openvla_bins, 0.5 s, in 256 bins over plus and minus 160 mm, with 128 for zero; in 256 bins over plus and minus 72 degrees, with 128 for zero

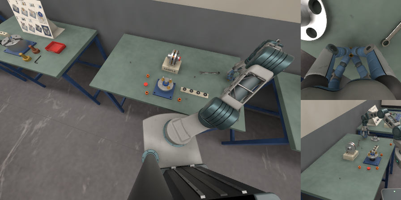R 648 -177 803, 0 42 91, 31 -86 40, 9, tips 0 -13 157, 14 0 157, 0 15 157, -14 0 157. Base. Camera 684, 0 -42 -91

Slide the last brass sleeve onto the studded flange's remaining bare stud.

115 124 113 128 128 128 0 128 128 128 128 128 128 128 128 128 128 128 128 128 128 128
